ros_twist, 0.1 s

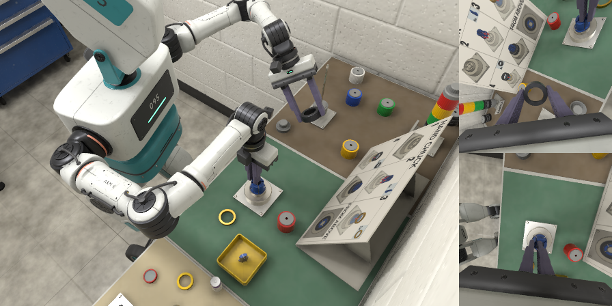R 449 -33 89, 0 0 -100, 96 -29 0, 9. L 546 196 152, 52 -24 -82, -85 -26 -46, 58. Camera 661 -535 970, -29 51 -81, 92 39 -8

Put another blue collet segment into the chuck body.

right_twist: {linear: {x: 0.000, y: 0.000, z: 0.000}, angular: {x: 0.00, y: 0.00, z: 0.00}}
right_gripper: {position: 0.024}
left_twist: {linear: {x: 0.000, y: 0.000, z: 0.000}, angular: {x: 0.00, y: 0.00, z: 0.00}}
left_gripper: {position: 0.049}
